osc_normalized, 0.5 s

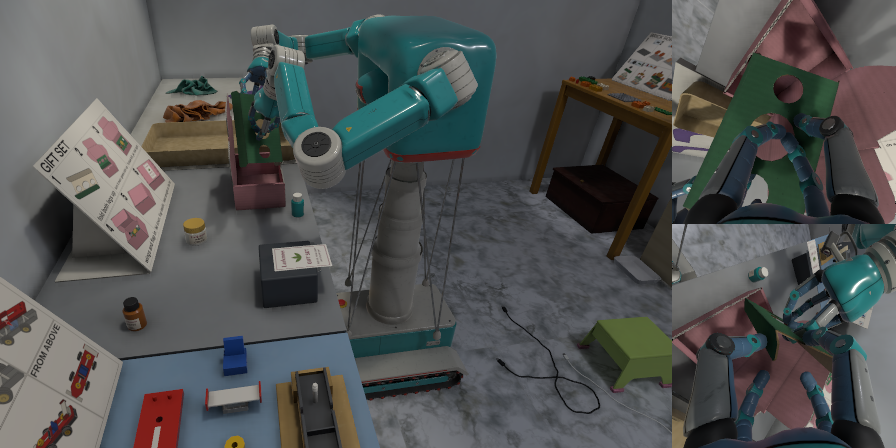R 426 -72 1010, 14 77 -63, 89 17 41, 55, tips 0 -32 121, 36 0 123, 0 36 123, -33 0 123. L 433 16 959, 32 -38 -87, 8 92 -38, 59, tips 0 24 125, 7 0 122, 0 -48 112, -4 0 122. Base. Camera 446 1130 1365, -17 -83 -54, -98 18 3

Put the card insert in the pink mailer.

[0.018, 0.001, -0.003, 0.049, -0.039, -0.009, 0.36, 0.000, 0.000, 0.000, -0.024, 0.000, -0.003, 0.000, 0.000, 0.000, 0.000, 0.000, 0.000, 0.036, -0.001, 0.002, 0.041, -0.048, 0.005, 0.08, 0.000, 0.000, 0.000, 0.000, 0.000, 0.000, 0.000, -0.002, -0.006, 0.000, 0.000, 0.000, 0.000, 0.000, 0.000]
